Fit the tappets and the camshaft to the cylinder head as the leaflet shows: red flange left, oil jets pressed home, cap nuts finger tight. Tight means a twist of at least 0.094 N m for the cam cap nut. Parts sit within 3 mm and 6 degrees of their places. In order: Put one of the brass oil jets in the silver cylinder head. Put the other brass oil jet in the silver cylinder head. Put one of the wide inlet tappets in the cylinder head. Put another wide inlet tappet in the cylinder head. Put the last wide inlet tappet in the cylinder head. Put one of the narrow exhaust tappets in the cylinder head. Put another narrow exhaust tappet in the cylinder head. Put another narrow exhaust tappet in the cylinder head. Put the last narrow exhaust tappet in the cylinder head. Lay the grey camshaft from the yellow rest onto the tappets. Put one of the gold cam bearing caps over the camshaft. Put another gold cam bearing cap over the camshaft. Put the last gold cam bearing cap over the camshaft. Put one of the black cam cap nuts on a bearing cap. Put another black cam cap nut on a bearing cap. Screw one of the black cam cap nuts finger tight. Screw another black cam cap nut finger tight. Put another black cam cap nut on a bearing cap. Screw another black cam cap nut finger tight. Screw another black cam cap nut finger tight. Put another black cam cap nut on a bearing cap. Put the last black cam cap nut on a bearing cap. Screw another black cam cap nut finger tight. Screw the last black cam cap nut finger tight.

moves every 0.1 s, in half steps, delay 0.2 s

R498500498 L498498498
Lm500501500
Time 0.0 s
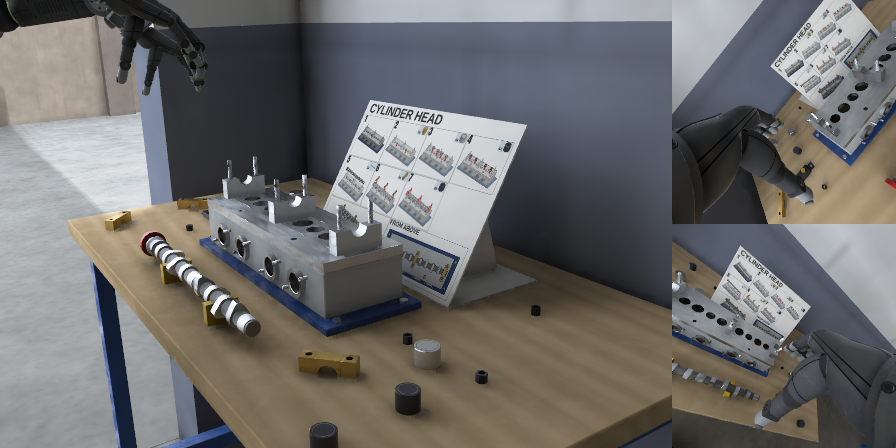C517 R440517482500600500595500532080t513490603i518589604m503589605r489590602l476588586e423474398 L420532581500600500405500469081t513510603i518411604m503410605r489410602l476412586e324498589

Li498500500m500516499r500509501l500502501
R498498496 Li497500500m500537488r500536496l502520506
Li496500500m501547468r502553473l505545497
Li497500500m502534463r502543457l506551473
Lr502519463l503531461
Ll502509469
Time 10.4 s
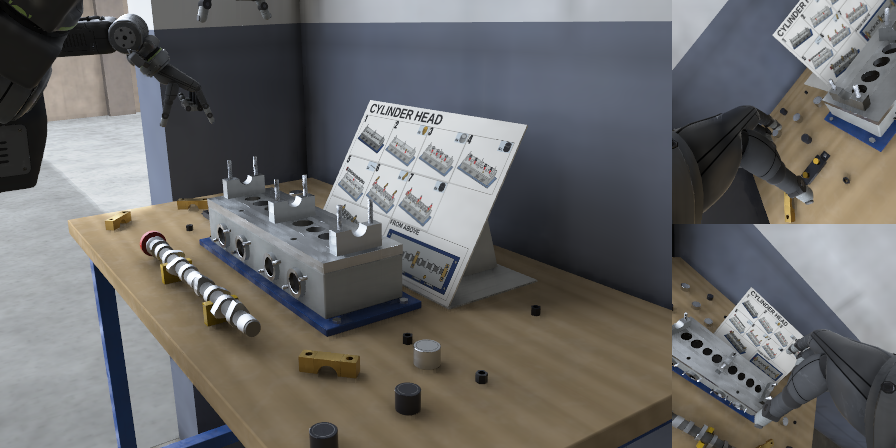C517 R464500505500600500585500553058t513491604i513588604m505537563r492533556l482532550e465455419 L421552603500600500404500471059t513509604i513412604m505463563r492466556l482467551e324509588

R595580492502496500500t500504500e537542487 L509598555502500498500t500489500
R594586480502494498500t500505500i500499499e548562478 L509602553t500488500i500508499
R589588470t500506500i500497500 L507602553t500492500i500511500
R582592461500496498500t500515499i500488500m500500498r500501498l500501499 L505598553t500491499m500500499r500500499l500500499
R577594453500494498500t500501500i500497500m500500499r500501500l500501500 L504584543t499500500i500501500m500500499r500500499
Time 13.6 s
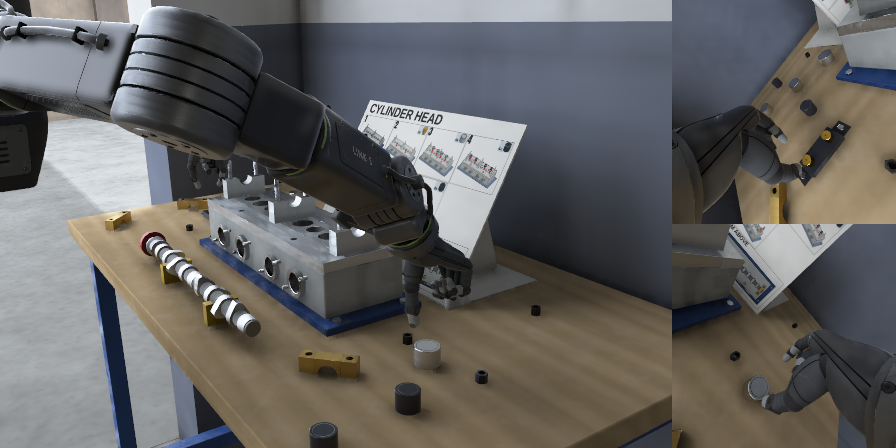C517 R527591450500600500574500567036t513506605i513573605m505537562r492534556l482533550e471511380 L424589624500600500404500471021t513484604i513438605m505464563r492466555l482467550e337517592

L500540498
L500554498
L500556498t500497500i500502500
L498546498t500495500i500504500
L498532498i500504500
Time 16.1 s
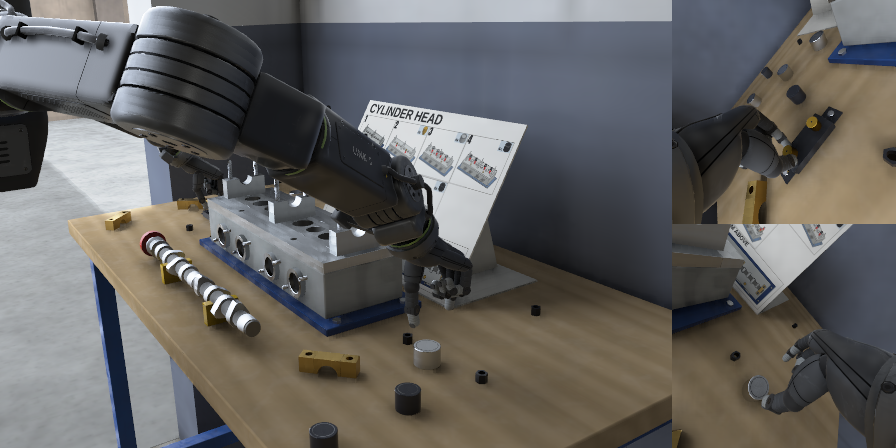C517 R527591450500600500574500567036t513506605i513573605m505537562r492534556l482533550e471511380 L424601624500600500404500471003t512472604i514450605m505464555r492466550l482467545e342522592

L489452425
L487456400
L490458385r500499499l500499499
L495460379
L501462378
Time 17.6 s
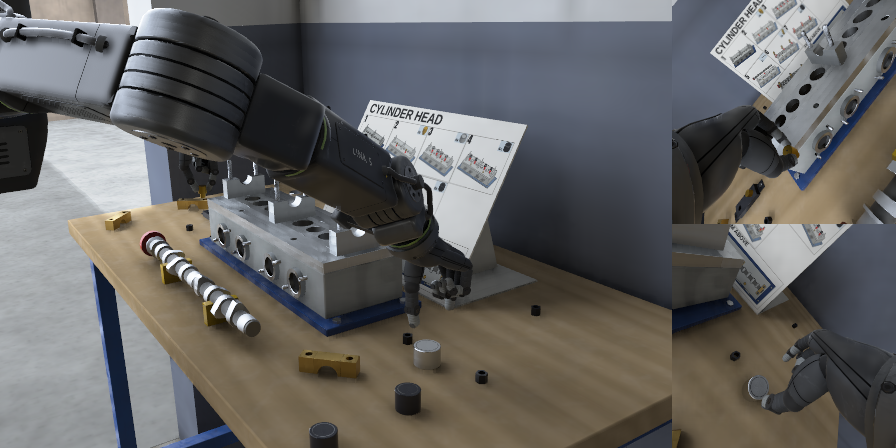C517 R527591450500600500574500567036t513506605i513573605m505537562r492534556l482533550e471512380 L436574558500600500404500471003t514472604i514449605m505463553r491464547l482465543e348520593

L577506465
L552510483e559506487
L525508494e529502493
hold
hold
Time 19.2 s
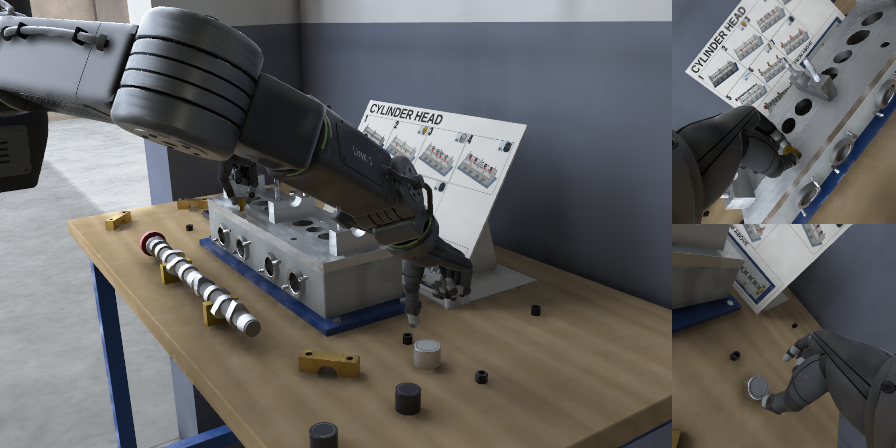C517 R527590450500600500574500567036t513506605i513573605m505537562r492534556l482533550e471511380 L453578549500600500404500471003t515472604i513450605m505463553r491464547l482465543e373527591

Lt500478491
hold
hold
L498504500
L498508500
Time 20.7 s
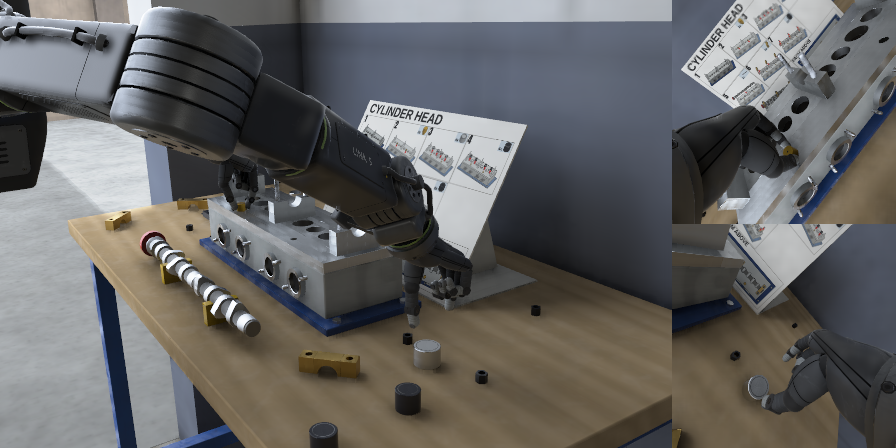C517 R527591450500600500574500567036t513506605i513573605m505537562r492534556l482533550e471511380 L453581548500600500404500471004t515473604i513451605m505463553r491464547l482465543e373528590

Lt500476490i504521489
hold
hold
L498498502t499487496i501511496
L498500502t499500500i499500500
Lt500501500i499499500
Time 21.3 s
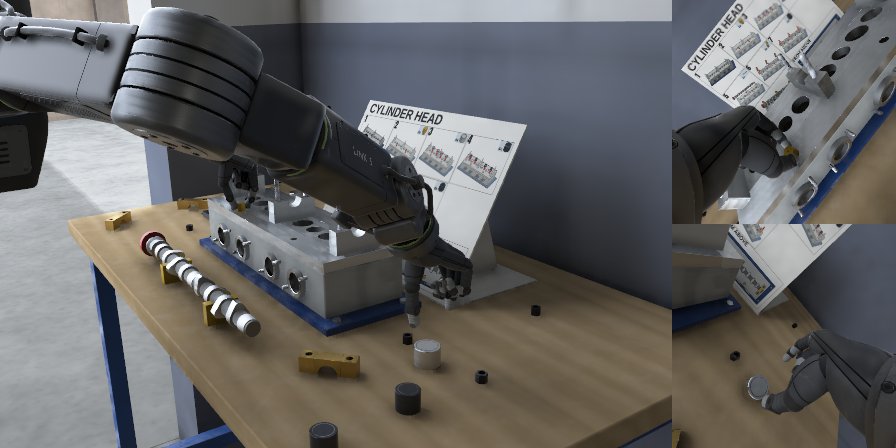C517 R527591450500600500574500567036t513506605i513573605m505537562r492534556l482533550e471511380 L453580548500600500404500471004t515473604i514451605m505463553r491464547l482465543e373528590

Lt500501500i500499500
Lt500501500i500498500
L498498502t500502500i500497500
L496480500t499505499i500494500m500500502r500502502l500500501
L490462501t499502499i500497500r500502503
L465458505500502500500t499506500i500492500m500501506r500503503l500502504
L438468517500504500500t499505500m500501506r500501505l500501503
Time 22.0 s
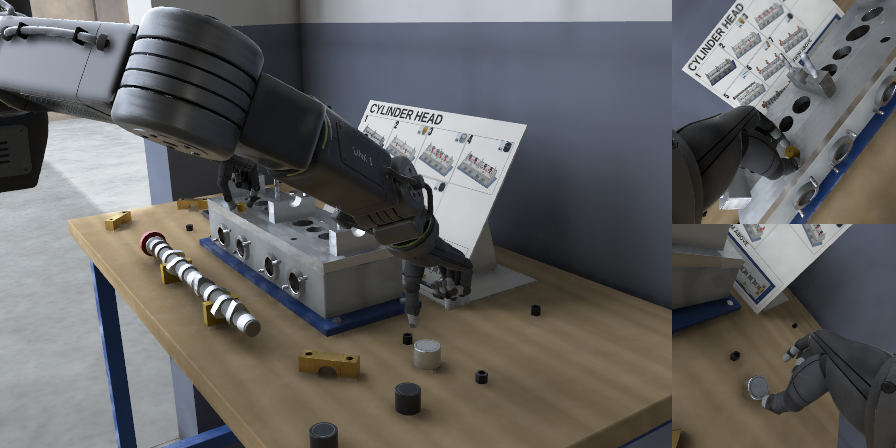C517 R527591450500600500574500567036t513506605i513573605m505537562r492534556l482533550e471511380 L453580549500600500404500471011t515478604i513446605m505463553r491464548l482465543e372528590

L413484534500508500500m500500506l501502503
L401496555500512500500t499502500l501501503
L407506576500516500500r500500502
L419514593500516500500m500500501
L440520607500518500500r500500501l500500501
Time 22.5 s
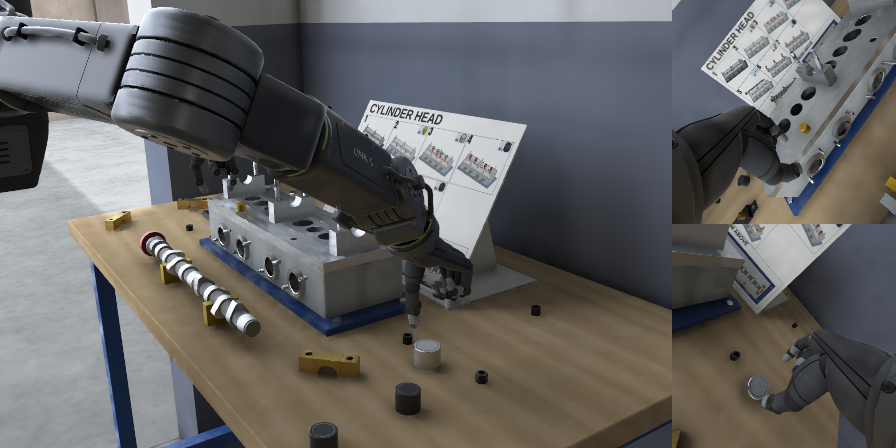C517 R527591450500600500574500567036t513506605i513573605m505537562r492534556l482533550e471511380 L440574554501600500403501475021t513484604i513438605m505463561r491467554l482467548e356523593

L456524615500518502500
L473526620500516500500
L485526621500516500500
L497526622500516500500
L507526621500516500500
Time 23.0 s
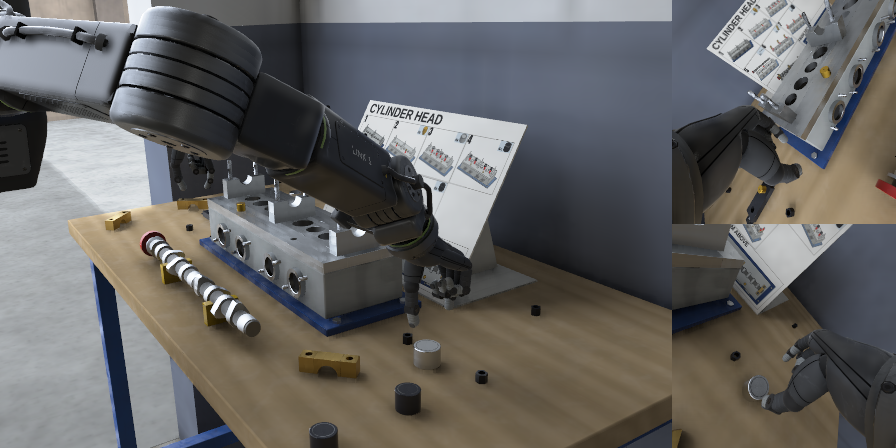C517 R527590450500600500574500567036t513506605i513573605m505537562r492534556l482533550e471511380 L427578578500600500401500489021t513484604i513438605m505463562r491467555l482468550e333516591

L515528620502516498500e541508512
L520530614502514498500
L518530590502512500500
L515530562502508500500
L507520531
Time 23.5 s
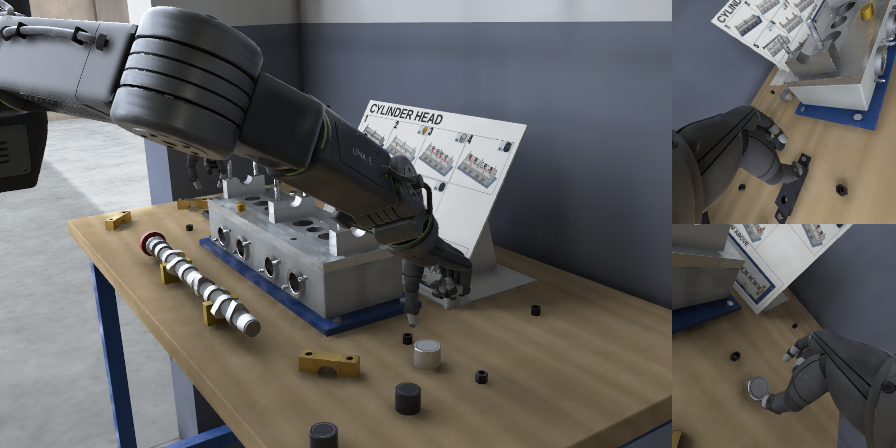C517 R527590450500600500574500567036t513506605i513573605m505537562r492534556l482533550e471511380 L429585606500600499400500501021t513484604i513438605m505463562r491467555l482468550e337517592

L503510510
hold
hold
hold
L498518496
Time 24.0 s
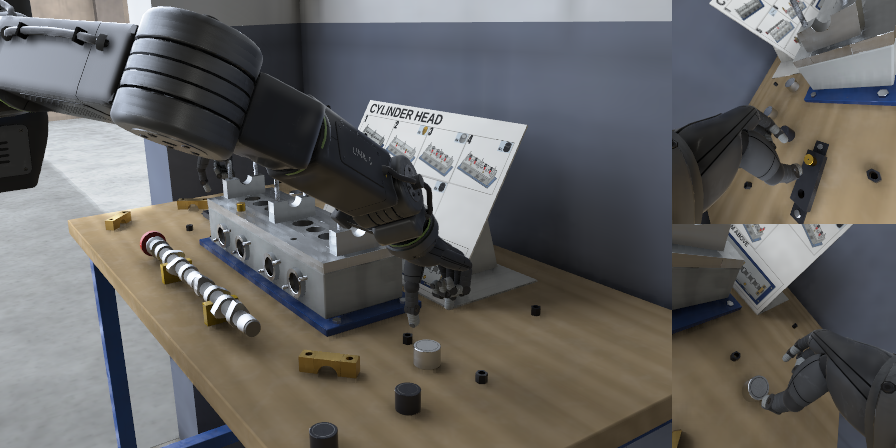C517 R527590450500600500574500567036t513506605i513573605m505537562r492534556l482533550e471511380 L431589614500600500400500505021t513484604i513438605m505463562r491467555l482468550e343519593

L499538494
L497552492
L499554494t500498500i500501500
L496546496t500496500i500504500
L498532496t500496500
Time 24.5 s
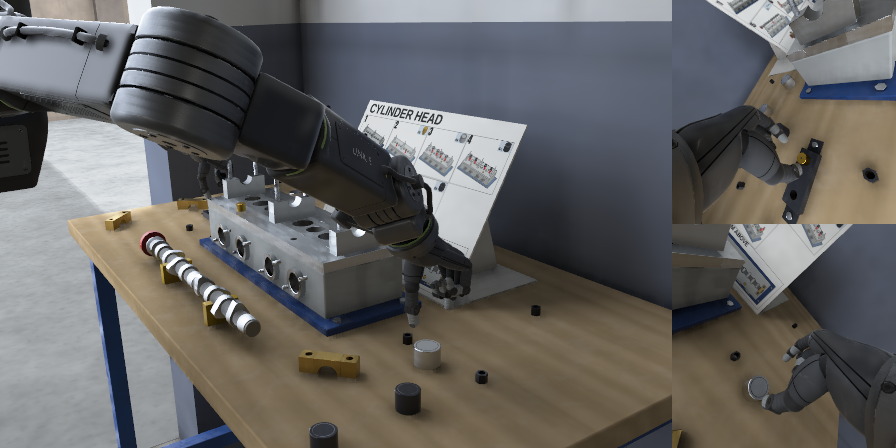C517 R527590450500600500574500567036t513506605i513573605m505537562r492534556l482533550e471511380 L431595613500600500400500505021t513484604i513438605m505463562r491467555l482468550e344521593

L498516498t500496500i500504500
L498506498t500497500i500503500
Lt500497500i500504500
Lt500497500
Lt500497500i500504500
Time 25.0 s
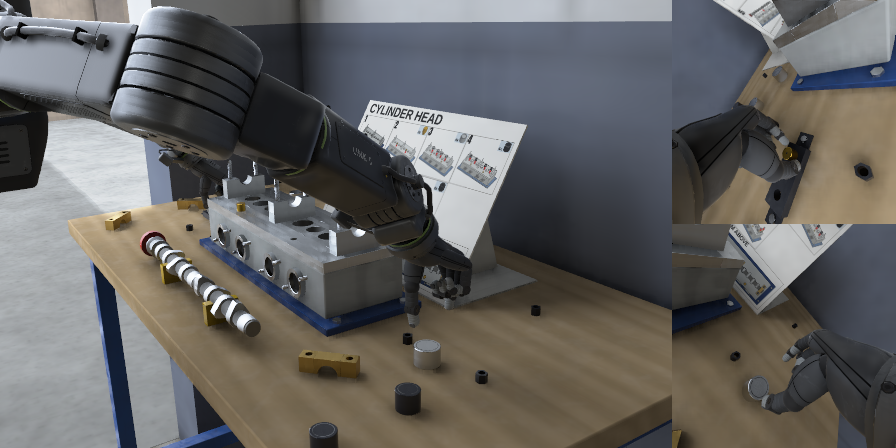C517 R527590450500600500574500567036t513506605i513573605m505537562r492534556l482533550e471511380 L431602613500600500400500505014t513479604i513443605m505463562r491467555l482468550e346524592

Lt500496500i500504500
Li500504500
Lt500496500i500504500
L498494500t500501500
L498472498t500492497i501508497m500500499
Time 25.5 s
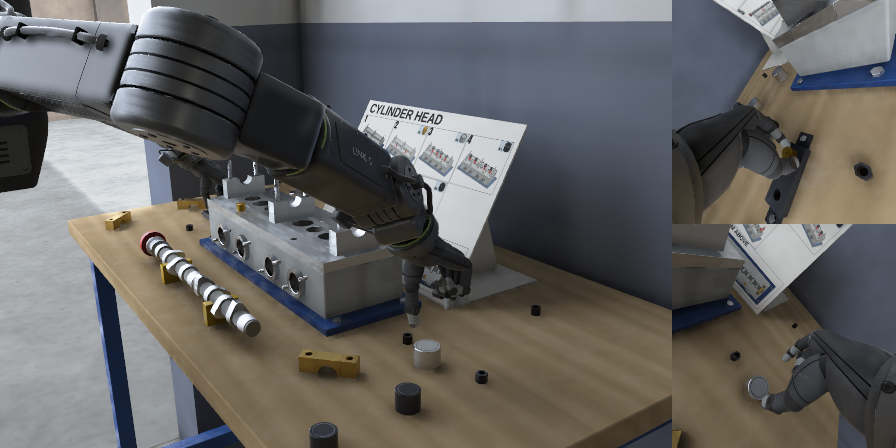C517 R527590450500600500574500567036t513506605i513573605m505537562r492534556l482533550e471511380 L431602613500600500400500505007t513475604i513448605m505463562r491467555l482468550e346524592

L497446494t502482494i503516493m500500497r500500498l501499498
L488426475t502475490i504522490
L480418452i504521490m500500497r500500497
L477422424m500500497l500500498
L479434400t503477491i504522490r500500498
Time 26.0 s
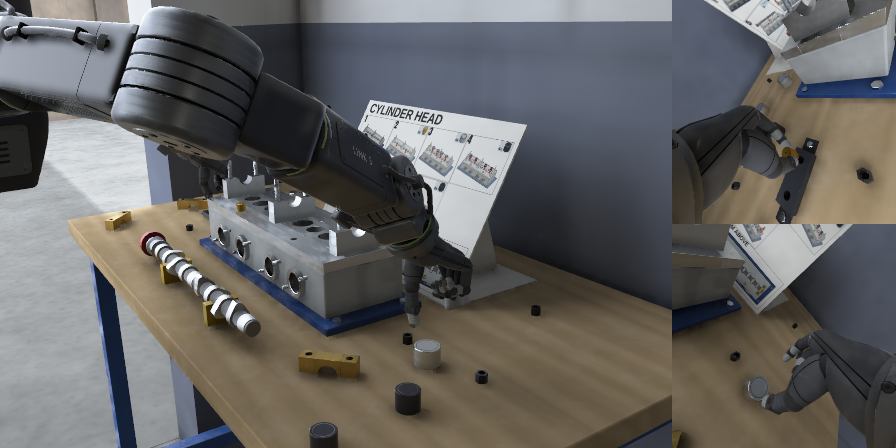C517 R527591450500600500574500567036t513506605i513573605m505537562r492534556l482533550e471511380 L431594612500600500400500505003t513473604i514451605m505463560r491466554l482467548e343521593

L490448385m500500497r500500498l500500498
L501458378
L515464375498502500500t504478490i504522489m500500498r500500498l500499498
L523470376m500500498r500500498e527500508
L533474376e551506513
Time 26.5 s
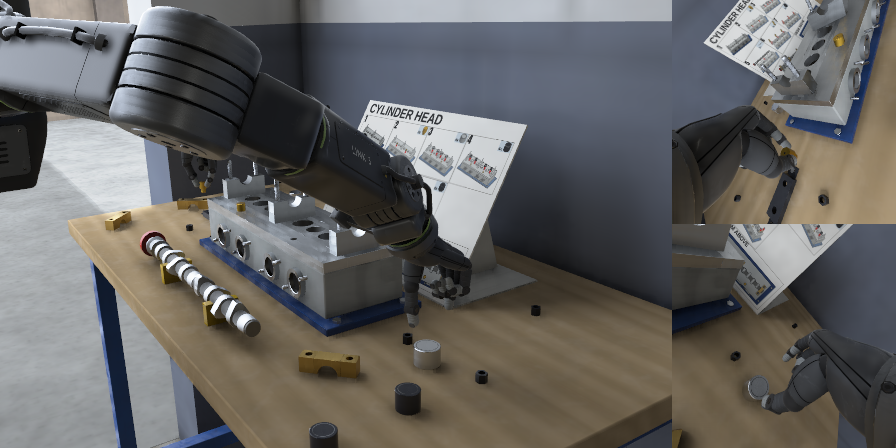C517 R527590450500600500574500567036t513506605i513573605m505537562r492534556l482533550e471511380 L427580590500600501400500504002t512472604i513451605m506463556r492467551l482467546e333515591

L541478379e571512514
L549480382t505478491m500499498r500499499l500499499
L554482384
L560482387
L564484389
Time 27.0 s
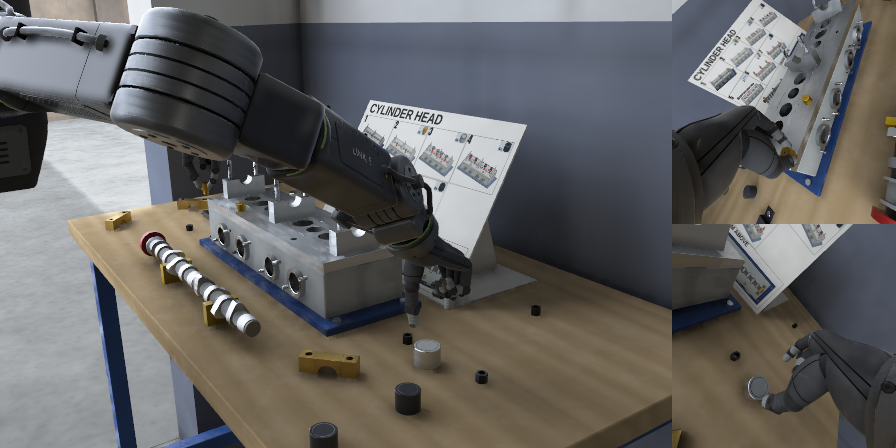C517 R527590450500600500574500567036t513506605i513573605m505537562r492534556l482533550e471511380 L436574562500600500400500505002t512472603i515451605m506463553r492466549l482466544e344517593

L568486392r500499499l500500499e634522484
L570488394e637518472
L573490398e634516462
L577490400e629516451
L581492403e624514441
